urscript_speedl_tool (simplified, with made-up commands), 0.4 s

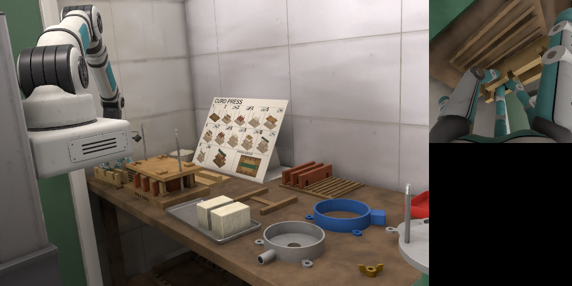R -430 370 1428, -13 98 -12, -72 -18 -67, 19, tips 0 -17 147, 112 -36 130, 10 14 146, -10 14 147, -112 -36 130. Base. Camera 423, -2 21 98, 100 9 0

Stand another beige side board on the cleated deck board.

speedl(in_tool([0.000, 0.000, -0.005, 0.00, 0.00, 0.00]), a=5)
rq_move(255)
set_thumb([0.000, 0.012, -0.003])
set_index([-0.003, -0.001, 0.003])
set_middle([-0.007, -0.011, -0.002])
set_ring([0.006, -0.010, -0.003])
set_little([0.000, 0.000, 0.000])
set_base([0.000, 0.000, 0.000])
